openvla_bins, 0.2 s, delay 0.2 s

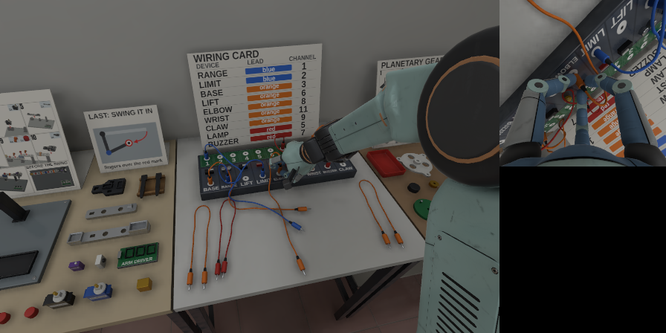R 94 0 736, -36 22 91, -46 -89 4, 17, tips 0 -20 147, 13 5 144, -14 6 145. Base. Camera 598, 0 -70 -72

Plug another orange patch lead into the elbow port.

128 128 128 130 128 128 41 128 128 128 130 130 129 127 130 129 128 128 128
